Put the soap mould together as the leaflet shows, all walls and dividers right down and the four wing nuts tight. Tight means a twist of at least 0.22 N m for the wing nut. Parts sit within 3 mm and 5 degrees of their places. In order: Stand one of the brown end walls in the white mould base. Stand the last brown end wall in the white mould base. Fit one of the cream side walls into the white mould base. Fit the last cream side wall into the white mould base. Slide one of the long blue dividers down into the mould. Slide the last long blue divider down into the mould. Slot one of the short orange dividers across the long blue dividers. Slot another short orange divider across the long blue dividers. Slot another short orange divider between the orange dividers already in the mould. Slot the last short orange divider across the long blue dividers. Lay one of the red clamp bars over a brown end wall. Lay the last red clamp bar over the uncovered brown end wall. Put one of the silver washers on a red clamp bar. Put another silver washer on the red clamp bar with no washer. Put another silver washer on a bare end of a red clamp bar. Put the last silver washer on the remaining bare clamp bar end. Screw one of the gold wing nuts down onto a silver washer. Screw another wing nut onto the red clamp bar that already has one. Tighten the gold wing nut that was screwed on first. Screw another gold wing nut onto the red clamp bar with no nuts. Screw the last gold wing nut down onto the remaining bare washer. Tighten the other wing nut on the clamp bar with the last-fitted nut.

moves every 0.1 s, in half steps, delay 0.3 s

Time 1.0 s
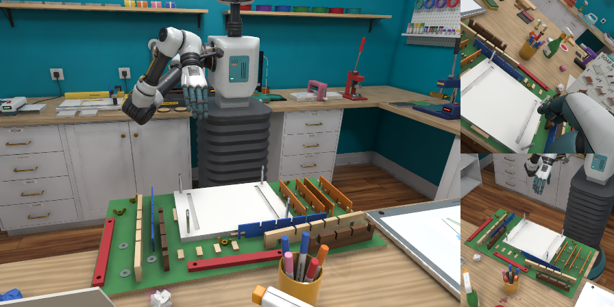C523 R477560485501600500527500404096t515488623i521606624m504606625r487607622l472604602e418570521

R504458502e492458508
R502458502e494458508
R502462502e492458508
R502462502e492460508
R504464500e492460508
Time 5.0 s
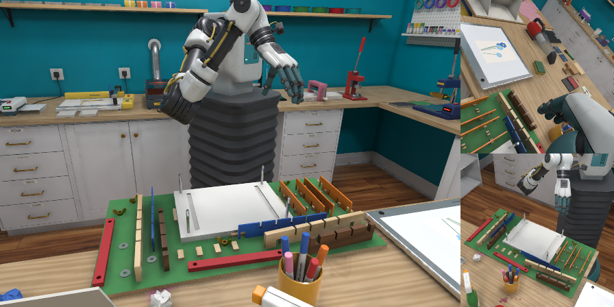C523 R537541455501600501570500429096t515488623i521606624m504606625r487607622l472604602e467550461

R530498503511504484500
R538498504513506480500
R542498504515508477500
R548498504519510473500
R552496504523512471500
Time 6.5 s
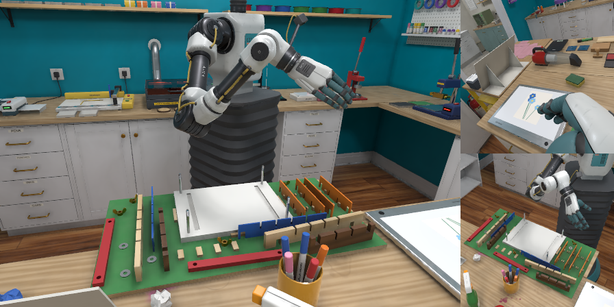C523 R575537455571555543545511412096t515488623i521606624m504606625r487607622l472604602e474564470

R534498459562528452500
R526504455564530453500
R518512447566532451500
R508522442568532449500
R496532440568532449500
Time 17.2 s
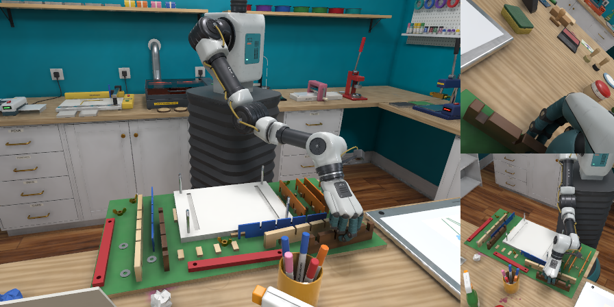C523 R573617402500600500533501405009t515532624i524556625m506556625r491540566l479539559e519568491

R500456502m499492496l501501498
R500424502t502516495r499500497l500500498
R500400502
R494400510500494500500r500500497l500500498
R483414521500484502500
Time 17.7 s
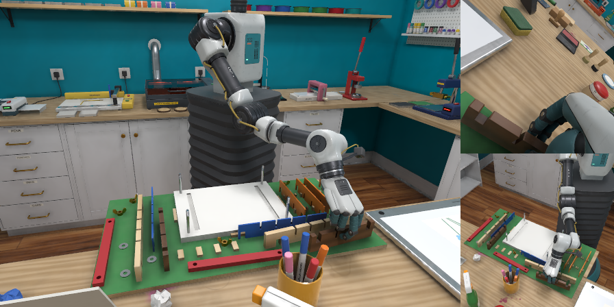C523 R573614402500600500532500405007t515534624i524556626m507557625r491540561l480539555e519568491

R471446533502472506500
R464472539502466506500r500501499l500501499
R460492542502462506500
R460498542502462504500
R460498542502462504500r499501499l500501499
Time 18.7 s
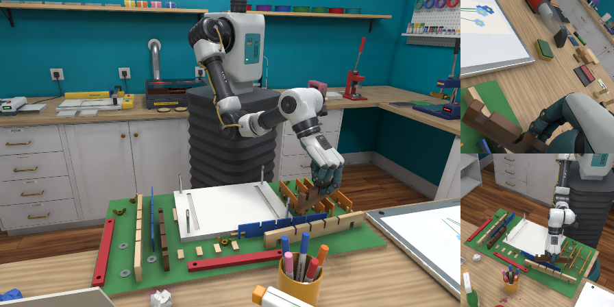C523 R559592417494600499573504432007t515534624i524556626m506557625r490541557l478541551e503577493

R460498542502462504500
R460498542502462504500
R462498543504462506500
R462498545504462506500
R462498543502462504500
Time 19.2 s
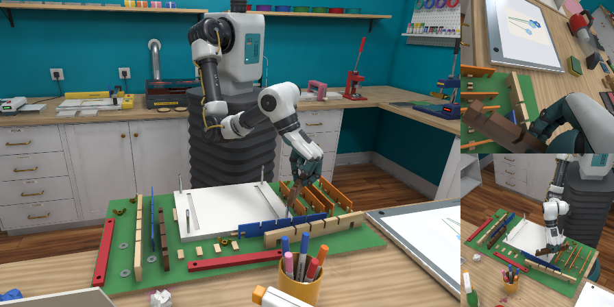C523 R549592427490599498590508458007t515534624i524556626m506557625r490543556l478541551e491579492

R460498542502462504500
R460498542504462506500
R460498544504462506500
R462510543502464504500
R464534539502466504500
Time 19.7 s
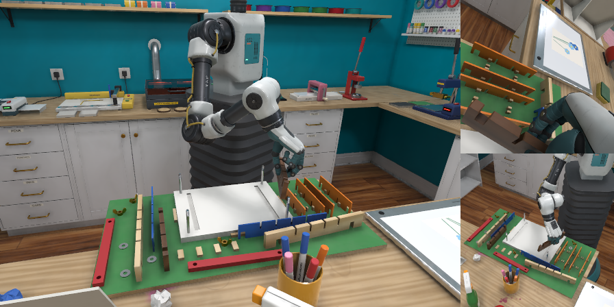C523 R539592438487599494599513491007t515534624i524556626m506557625r490543556l478541551e475579491

R475554529502474504500
R487564518502486502500
R498560506
R502550502
R502534502
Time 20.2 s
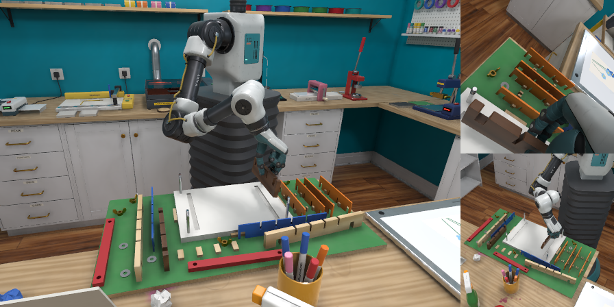C523 R529598447484598491596517522007t515534624i524556626m506557625r490543556l478541551e460577492

R500514502
hold
hold
hold
hold
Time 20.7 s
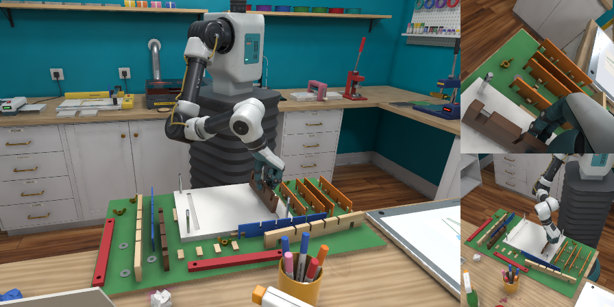C523 R528610448485598491596517524007t515534624i524556626m506557625r490543556l478541551e461580498

hold
hold
R504498500
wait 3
R510498504
R518500507502502500500
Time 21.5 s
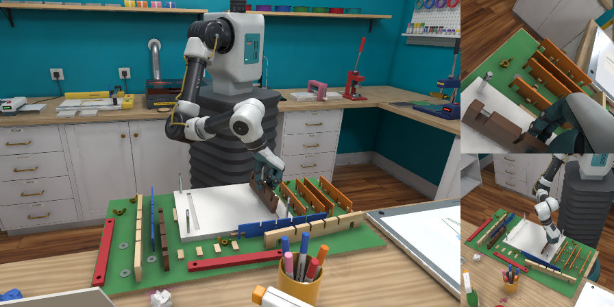C523 R529610448485598491596517524007t515534624i524556626m506557625r490543556l478541551e461580498

R520502507502504500500
R518502505
R510504504
R504504502
R502504502
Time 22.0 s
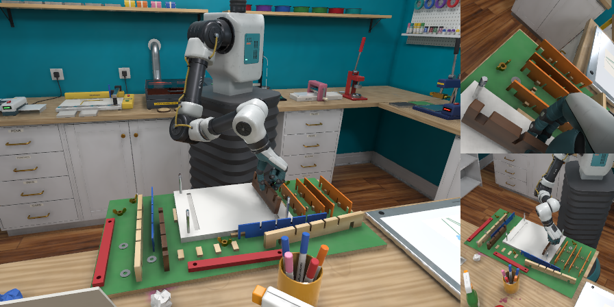C523 R531610448485599493596517523007t515534624i524556626m506557625r490543556l478541551e465582499

R502504504
R500502506
R500502506502502502500
R502502504506502502500
R504502500508500502500
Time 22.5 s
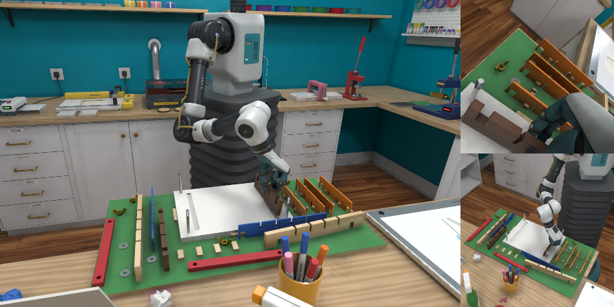C523 R533612449485599493596517522007t515534624i524556626m506557625r490543556l478541551e468583501

R504502500506500500500t504517494
R504500502504500494500
R498500500505500484500
R492500500507498476500
R488500500507500476500
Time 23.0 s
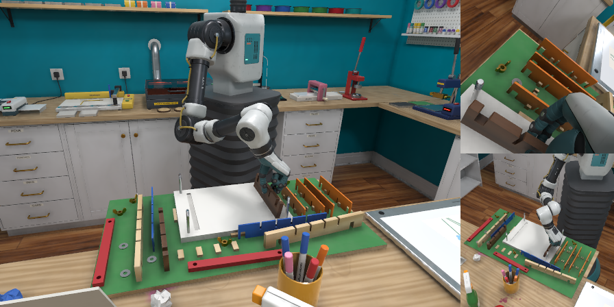C523 R533614449483599497596517522007t515534624i524556626m506557625r490543556l478541551e469583500

R490502498505500482500
R496500500502500490500
hold
hold
R502500502t502512496i499493498m499494497
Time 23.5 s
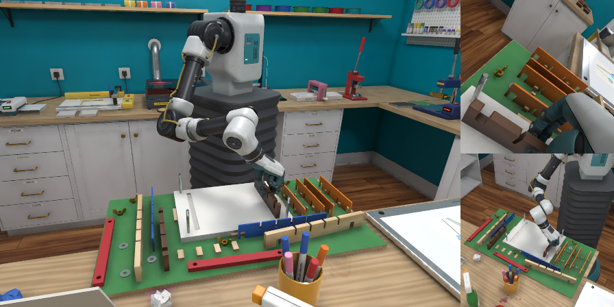C523 R531614449500600502597500523007t516534624i524556626m506557625r490543556l478541551e454577496

Rt501504499i500498499m500498499
Rt500499500i500501500m500501500
Rt500497500i500504500m500503500
Rt500495500i500505500m500505500
Rt500491500i500512500m500511500r500500503l500500503
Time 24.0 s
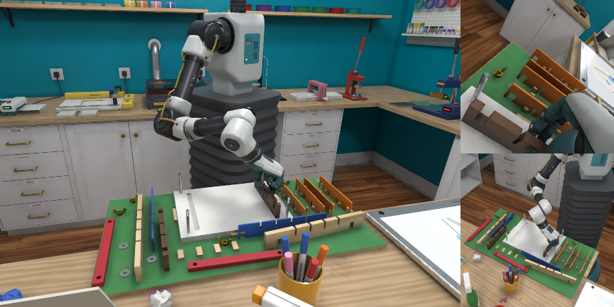C523 R531614449501600502597498523008t516534624i525556626m506557625r490543556l478541551e453576495

Rt500494500i499509500m500508500r500499504l500499503
Rt500498500i499506500r500498507l501498506
Rr500499504l500499504
Rr500501503l500500503
Ri500499500r500500502l500500502
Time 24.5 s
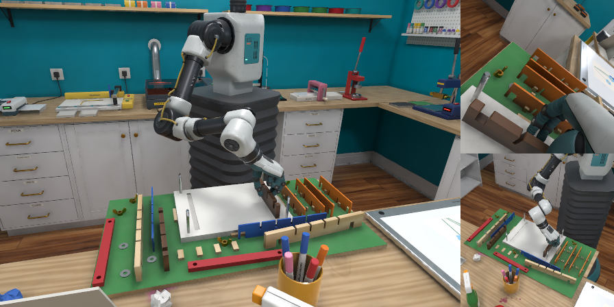C523 R531615449501600503597498523026t515525624i524567626m506566625r490542559l478541553e453577495

hold
R502494500
R502472502r500500502l500500501
R502446498r500500502
R495426484r500499501
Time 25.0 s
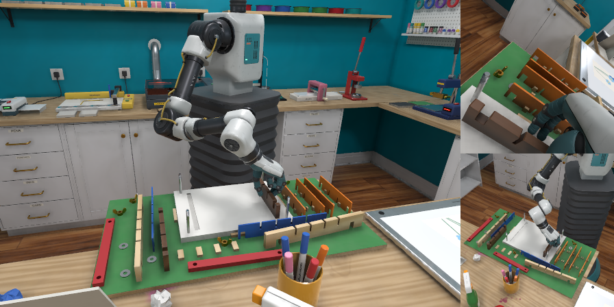C523 R531615449501600502597498523026t515526624i524567626m506567625r490541564l478540558e453577495

R487418465498498500500l501499501
R474442439
R467472417498498502500
R465492413498498502500
R473496429
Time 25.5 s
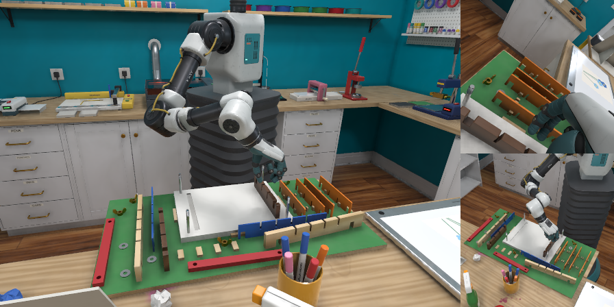C523 R529599443501600501597498524026t515526624i524567626m506567625r490540566l479539559e447569486

R484498459
hold
hold
hold
hold
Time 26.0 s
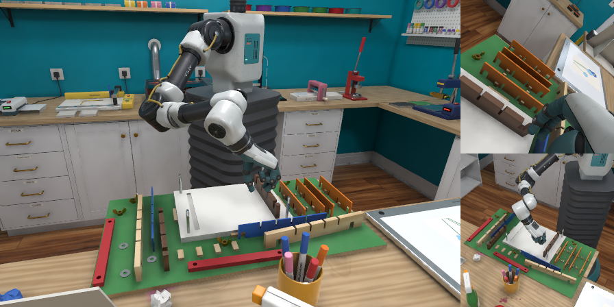C523 R522598426501600501597499525026t515526624i524567626m506567625r490540566l479539560e447560476

hold
B498497500
B495492500
B492486500
B489480500
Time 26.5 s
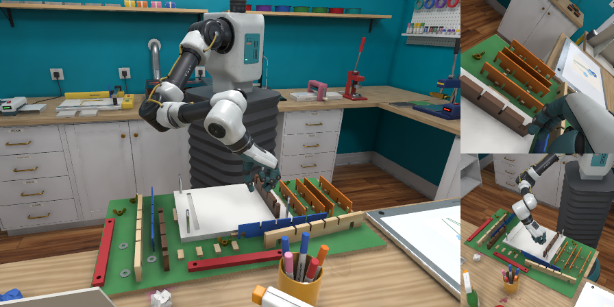C523 R522598426500600500597499525026t515526624i524567626m506567625r490540566l479539560e447560476

B486475500
R498496502 B483472500
B482469500
B481466500
B480465500
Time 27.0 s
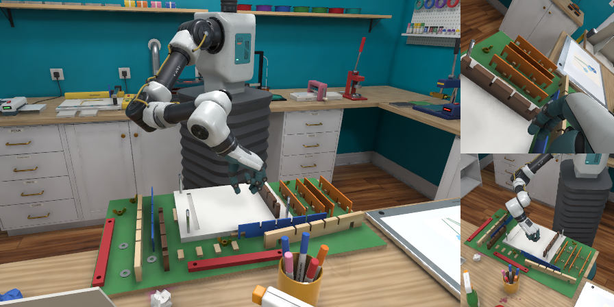C523 R511598423501600500597499525026t515526624i524567626m506567625r490540566l479539560e437560474

B480466500
B480467499
B482469499
B484472500
B486476500
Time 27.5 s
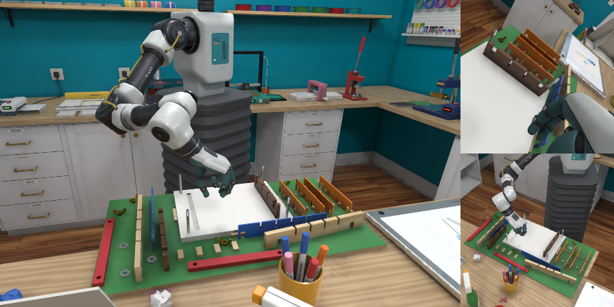C523 R490598418501600500597499525026t515526624i524567626m506567625r490540566l479539560e418560469

B488480500
B492485500
B495491500
hold
hold
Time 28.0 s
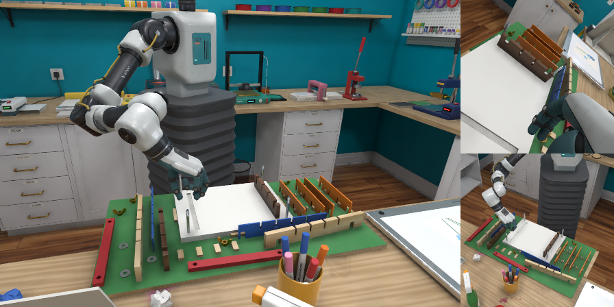C523 R475598414501600500597499525026t515526624i524567626m506567625r490540566l479539560e401561465

R497498482 B500500500
R484498455
R471498433500498500500
R465502421
R469518423498498500500
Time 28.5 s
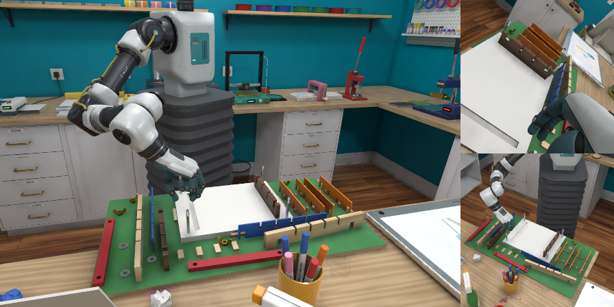C523 R472598410501600500597499525026t515526624i524567626m506567625r490540566l479539560e400560462

R477536433498498500500
R488546461
R495544486500498502500
R498526500
hold
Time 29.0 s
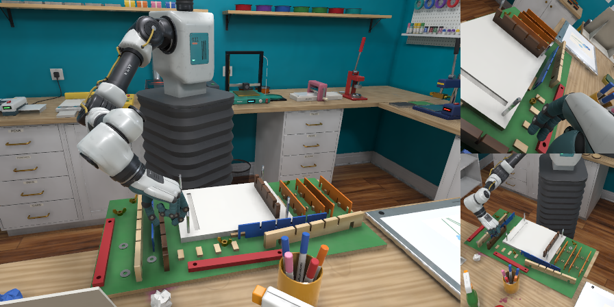C523 R465603392501600500596499526026t515526624i524567626m506567625r490540566l479539560e410558456

hold
hold
hold
hold
hold
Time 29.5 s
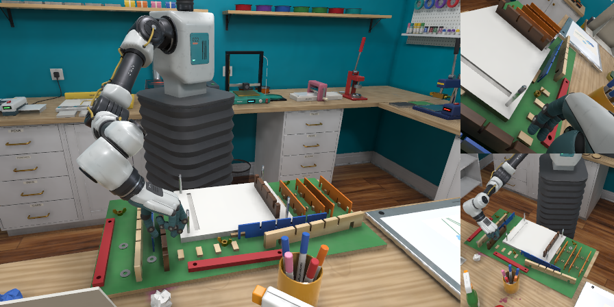C523 R465608391500600500596499527026t515526624i524567626m506567625r490540566l479539560e415559456

hold
R498496504
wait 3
R500512504498500500500
R498528506
R500536506
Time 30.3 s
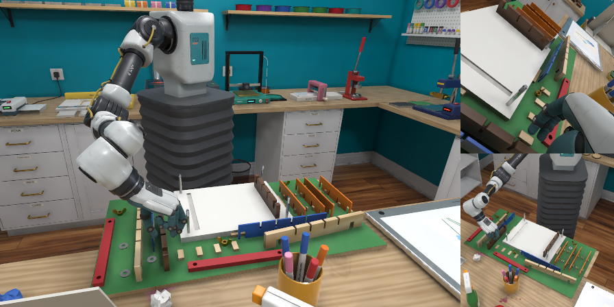C523 R464608391500600500596500527026t515526624i524567626m506567625r490540566l479539560e414559456

R500532504
R502518504
hold
R500496502
hold
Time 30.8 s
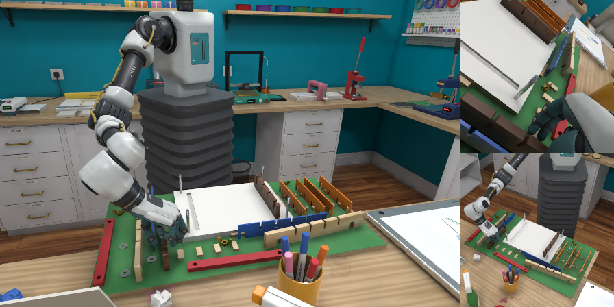C523 R464617392500600500596500527026t515526624i524567626m506567625r490540566l479539560e416561457

Rt500505500i500494500m500495500
hold
Ri500493499m500495500
Rt500504500i500493499m500495500
Rt499504500i500494500m500495500
Rt499504500m500495500
Rt500499500i500501500m500495500
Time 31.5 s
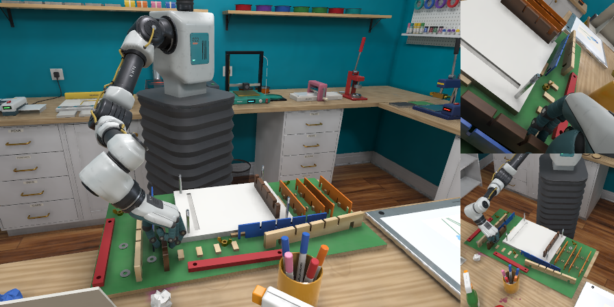C523 R464617392500600500596500527016t516531624i524561626m506563625r490540566l479539560e416561457

Rt500499500i500501499m500495500
Rt500507498i499495498m500498498
Rt501518494i498490497m500495496r500501498l500501498
Rt503527490i497486496m499491495r500500497l500500497
Rt503527489i497486495m499489495l501500497
